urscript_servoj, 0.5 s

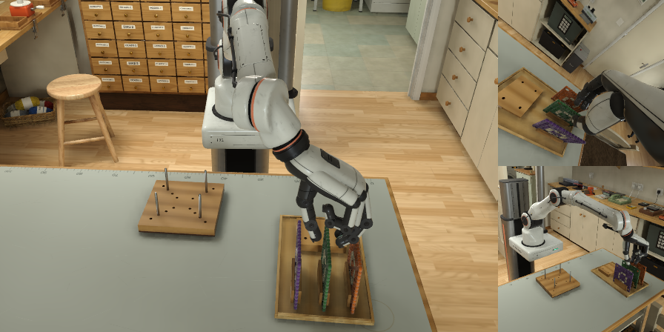R joints -4 46 52 13 86 -117, 775 187 156, 12 -1 -99, 8 100 0, 24, tips 21 44 176, 34 89 178, 9 89 178, -14 57 94, -30 56 85. Torso joints 455. Base. Camera 1461 37 772, -83 0 -56, 0 100 1
servoj([-0.0774, 0.8100, 0.9094, 0.2192, 1.4969, -2.0394])
rq_move(210)
set_thumb([0.021, 0.044, 0.176])
set_index([0.034, 0.089, 0.178])
set_middle([0.009, 0.089, 0.178])
set_ring([-0.014, 0.057, 0.094])
set_little([-0.030, 0.056, 0.085])
set_torso([0.455])
set_base([0.000, 0.000, 0.0000])

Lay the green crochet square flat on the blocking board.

servoj([-0.0779, 0.8261, 0.9538, 0.2562, 1.4355, -2.0555])
rq_move(209)
set_thumb([0.021, 0.043, 0.176])
set_middle([0.009, 0.089, 0.177])
